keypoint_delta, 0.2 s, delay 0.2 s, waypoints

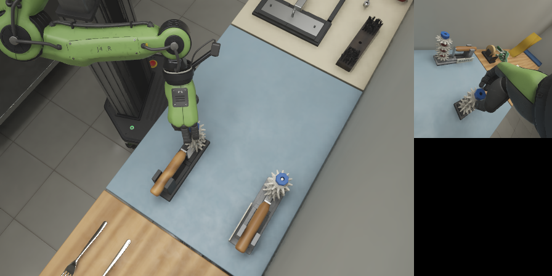R -47 765 329, 5 100 0, 2 0 -100, 34, tips 15 22 124, 24 71 125, 6 70 125, -10 42 58. Base. Camera 916, -1 93 36, 100 1 0

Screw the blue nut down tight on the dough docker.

R507501514444503456533494490t500498499i500502500m500502500r500499506 B500500500
